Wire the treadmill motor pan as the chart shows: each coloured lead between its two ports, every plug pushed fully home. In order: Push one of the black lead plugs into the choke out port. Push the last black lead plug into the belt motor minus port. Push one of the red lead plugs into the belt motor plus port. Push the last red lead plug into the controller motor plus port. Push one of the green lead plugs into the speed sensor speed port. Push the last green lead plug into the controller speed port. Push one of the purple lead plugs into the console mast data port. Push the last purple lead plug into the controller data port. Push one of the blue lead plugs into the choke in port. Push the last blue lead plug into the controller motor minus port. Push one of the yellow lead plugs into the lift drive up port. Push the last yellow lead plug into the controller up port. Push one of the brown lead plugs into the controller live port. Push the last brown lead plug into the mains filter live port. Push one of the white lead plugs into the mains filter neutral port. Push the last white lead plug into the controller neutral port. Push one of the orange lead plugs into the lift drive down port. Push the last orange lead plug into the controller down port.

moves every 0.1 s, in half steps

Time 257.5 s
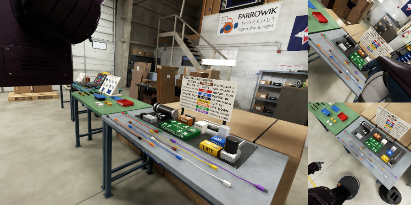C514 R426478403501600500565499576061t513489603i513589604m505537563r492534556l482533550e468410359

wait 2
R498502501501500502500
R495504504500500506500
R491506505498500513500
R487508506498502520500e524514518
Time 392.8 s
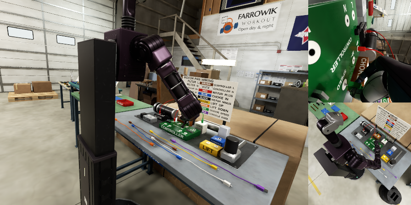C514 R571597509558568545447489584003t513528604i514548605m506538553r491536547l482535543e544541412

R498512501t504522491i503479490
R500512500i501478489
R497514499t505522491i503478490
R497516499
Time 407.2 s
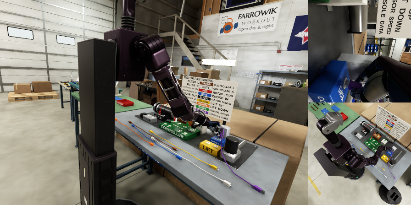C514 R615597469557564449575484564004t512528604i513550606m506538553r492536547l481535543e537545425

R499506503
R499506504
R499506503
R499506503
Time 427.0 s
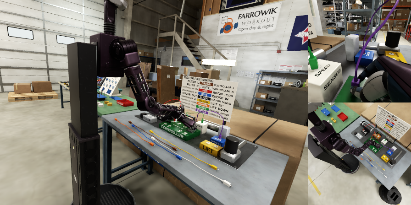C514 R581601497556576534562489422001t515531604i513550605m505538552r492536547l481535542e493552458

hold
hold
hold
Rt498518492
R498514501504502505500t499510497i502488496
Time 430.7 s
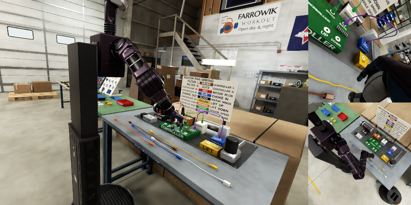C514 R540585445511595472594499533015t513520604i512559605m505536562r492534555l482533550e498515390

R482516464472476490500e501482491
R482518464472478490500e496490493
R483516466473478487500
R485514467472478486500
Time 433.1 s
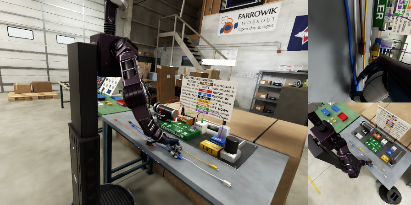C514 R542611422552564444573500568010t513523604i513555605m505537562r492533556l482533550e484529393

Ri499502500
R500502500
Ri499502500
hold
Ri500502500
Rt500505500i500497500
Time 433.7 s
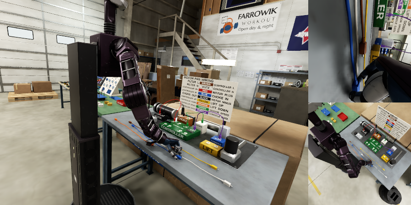C514 R542611422552564444573500568011t513522604i512556605m505537563r492533556l482533550e484529393

R501498502
Rt500505500
R500498500t500505500i501496500
Rt500504500i501496500
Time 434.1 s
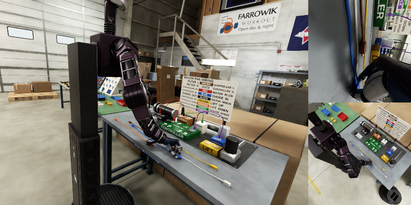C514 R542611422552564444573500568004t513528605i513552605m505537563r492533556l482533550e484529393

Rt500505500i500496500
Rt500502499i500498499
Rt501508497i501493497m500500498r500501498l500500499
Rt501513495i502488495m500500497r500500497l500500498
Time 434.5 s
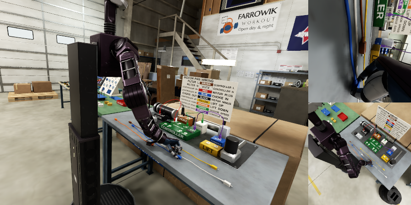C514 R542611422552564444573500568002t513530604i513551605m505537562r492534555l482533549e484529393

Rt501514495i502487496l501500498
Rm500500497r500500498l501501498
Rm500500497r500500498l501501498
Rr500500498
Rm500500497r500500498l500500498
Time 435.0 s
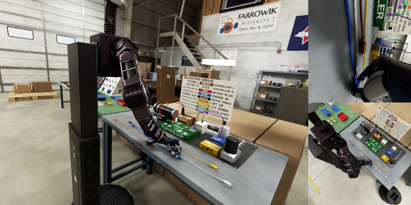C514 R542611422552564444573500568001t512530604i513551605m506537557r492534551l483534546e484529393

hold
Rm500500497r500500498l500500498
R499486503
R501464504503500503500m500500498r500500498l500500498
R503446510511502509500
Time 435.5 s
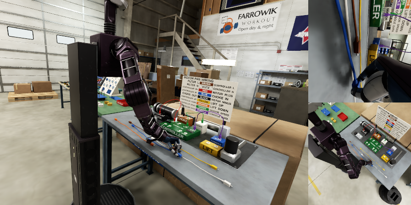C514 R542607422551566445573500568001t512530604i513551605m506537554r492534549l482534544e485526392

R505442517521506519500e546432473
R507444529527510525500t502512496m500501499r500501499l500501499e555430481
R511446543529512525500e556436491
R513450557531514524500
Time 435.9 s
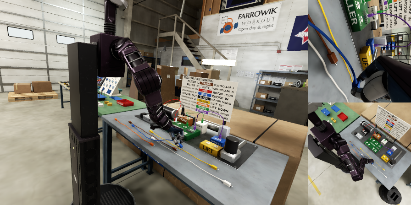C514 R543596429536582456578499563002t513530604i513551605m506538553r492534548l482535543e495513387

R514456565531516524500
R516460571530516522500t501512496r499501499
R517464574531518520500
R516468577531518520500
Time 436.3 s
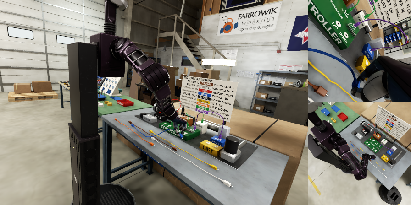C514 R546589443518594472585499553002t513530604i513551605m506538553r491535547l482535543e502509389

R514470579531520520500
R514472579531520518500
R516472579532520515500
R516474577531522513500
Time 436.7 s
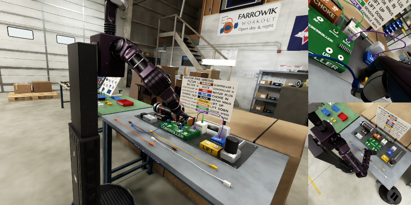C514 R549583460504600492592499540002t513530604i513551605m506538553r491535547l482535543e504514394

R516474579533522513500
R514474579533522511500
R514474579532524509500
R515474581532526509500
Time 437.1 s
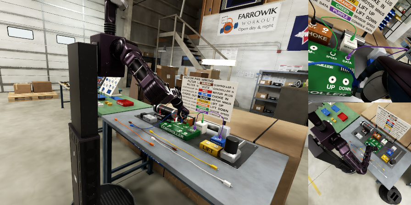C514 R552578476497599515597500524002t512530604i513551605m506538553r491535547l482535543e504524401

R515472581531524507500
R516472583533524504500e500550554
R518474584532526503500
R520476584532526501500
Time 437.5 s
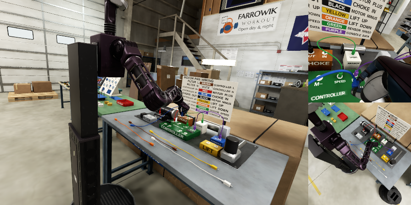C514 R555573494498593537600500506002t512530604i513551605m506538553r491535547l482535543e504535412

R522478583532526501500
R526482582533526498500
R530484583532526496500
R537488585526524496500
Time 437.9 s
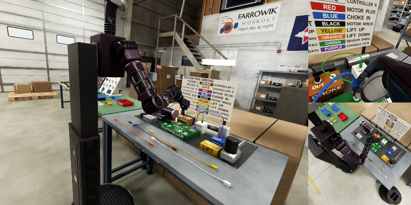C514 R562569511507582556599499488002t512530604i513551605m506538553r491535547l482535543e502545429

R546490588518518498500e513514594
R558496591510510499500
R567504592
R560528580501500497500
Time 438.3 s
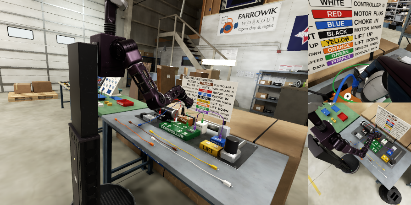C514 R574569530511578561598500482002t512530604i513551605m506538553r491535547l482535543e506546449

R545560555
R524576528
R507570508
R499548498
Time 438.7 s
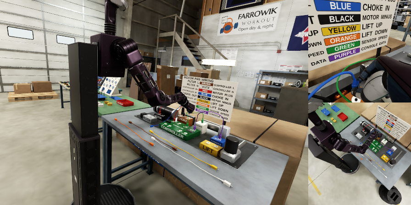C514 R579583535511578561598500482002t512530604i513551605m506538553r491535547l482535543e507544460

R496524495
hold
hold
hold
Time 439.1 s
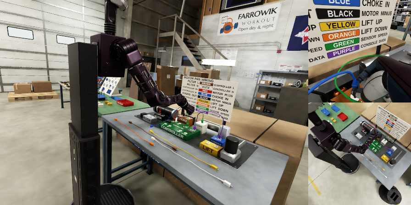C514 R579585535512578561598499482002t512530604i513551605m506538553r491535547l482535543e506545461

hold
hold
R499498498
hold
R497498499
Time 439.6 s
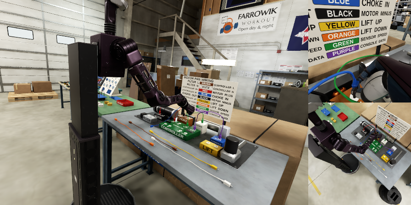C514 R579584535512578561598499482002t512530604i513551605m506538553r491535547l482535543e507545461

Rt503512496r500501500
hold
hold
R497504503499500496500
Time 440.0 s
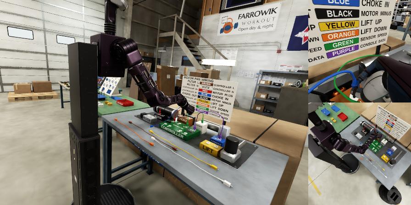C514 R579584534512578561598499482002t513530604i513550605m506538553r491536547l482535543e506545460

R495508506500500492500
R494512508498500488500
R494512508498500488500
R494512506t501513495
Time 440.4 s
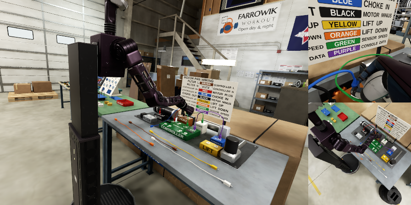C514 R579587536517578560598492482002t513530604i513550605m506538553r491536547l482535543e504546462

R495512504
R497510503
R499508503
R498508501
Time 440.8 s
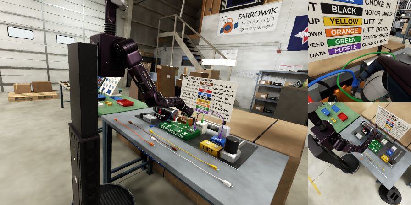C514 R578589536518578560598492482002t513530604i513551605m506538553r491536547l482535543e504546464

R498508501
R498508501
hold
hold
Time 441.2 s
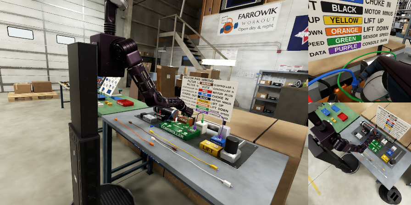C514 R578590536518578560598491482002t513530604i513551605m506538553r491536547l482535543e503546464

R497508499t501515494i503485494
R497510497t502522491i504479491
R496514495i504478490
R498516494
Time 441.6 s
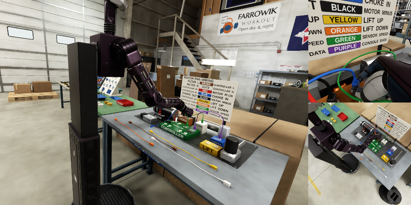C514 R578590536518577561598491482001t514531604i513550605m506538553r491536547l482535543e503546464

R497520497t502522490
R496520499
R494522500
R494522502e503498503
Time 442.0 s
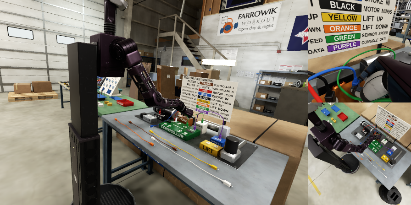C514 R578592535518577561598491482000t515532604i513551605m506538553r491536547l482535543e503546464

R494518502
hold
R496516501
hold
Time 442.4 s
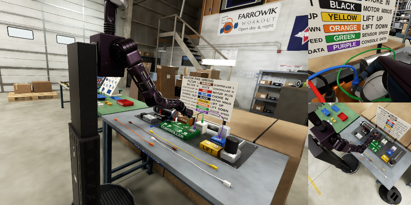C514 R578592535519577561598491482000t515533603i513552605m506538553r491536547l482535543e504546464

hold
R496512501499500511500t500518492i504479491l500500501
R496508499500500519500t499506497i502490496m500500503r500499503l501498502
R495500489t497493501i500502500m500498506r500498507l501499504
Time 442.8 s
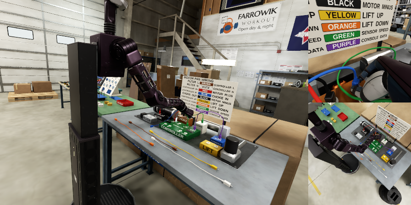C514 R578592535513578561598497482001t515532603i513552605m506538554r491535549l482534544e505545463

R492490475t498488501i500506500m500499505r500499505l501498506
R491466459499498503500t497487501i499507500
R493438450503492501500t499491501m500500502r500500502
R493436458503478501500t500497500i500502500
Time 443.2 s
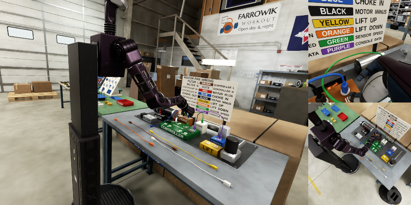C514 R577584527510578562599499485016t512519604i513559605m506537559r491534554l482532549e506546453

R495442472500466500500m499500502l500500501
R497446484500460500500t500501500m499500502r500500501
R496444489500460500500
R491446486500460500500m500500502
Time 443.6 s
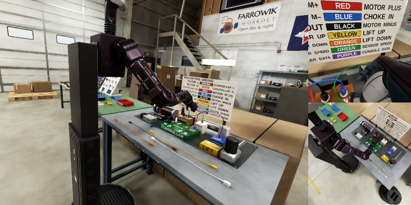C514 R576573524493578562599499512015t513520604i513559605m505536561r491534555l482532550e515538440

R484450482500460500500
R476458476503460501500
R466468471503458501500
R461482468501458502500
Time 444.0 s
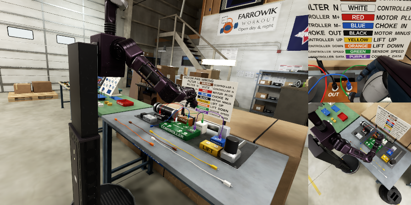C514 R570566518476578558592499539015t513520604i513559605m505536562r491534555l482532550e521528429

R458492465500460500500
R458498465500460500500
R458502465501458502500
R458502467501458502500
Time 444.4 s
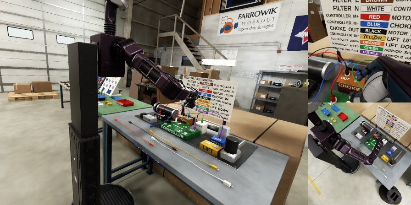C514 R562566511461578549578500563015t513520604i513559605m505536562r491534555l482532550e522522422

R458500467501460502500
R458502465500460500500e497492482
R458504465500460500500e498494486
R460504466503460501500
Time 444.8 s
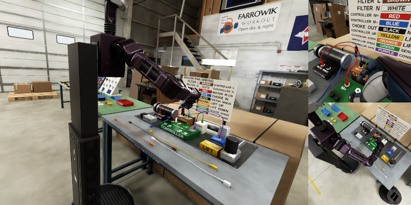C514 R553567503449578537558499582015t513520604i513559605m505536562r491534555l482532550e521521418

R460504466501460502500
R458506467500460500500
R456506468500460500500
R457508469501460502500
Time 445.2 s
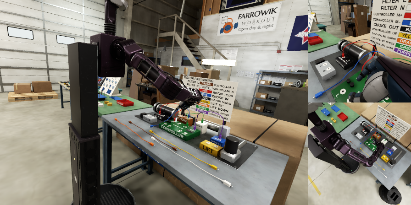C514 R545568496440577522533499594015t513520604i513559605m505536562r491534555l482532550e521521417

R457510469501460502500
R460518473500460500500
R463526476498460501500
R474538483498462501500e510510532
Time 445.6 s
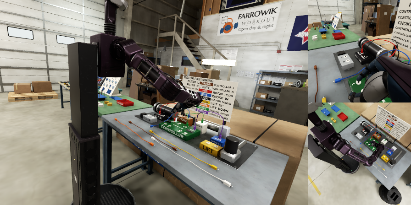C514 R537573490436577504505499600015t513520604i513559605m505536562r491534555l482532550e521523419

R484544490498464501500e516508543
R492530496500476500500e512504532
hold
hold
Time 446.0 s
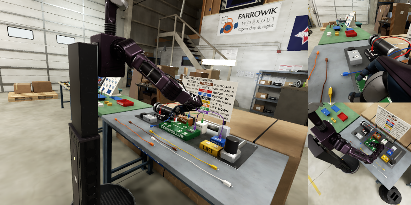C514 R536578489436577496491499600015t513520604i513559605m505536562r491534555l482532550e523524425

hold
hold
B500500501
B500499508
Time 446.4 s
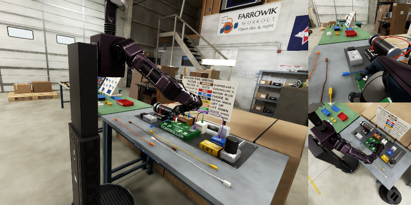C514 R536578489436577495491499600015t513520604i513559605m505536562r491534555l482532550e523524425

B499496521
B498494536
B498492550
B498490561
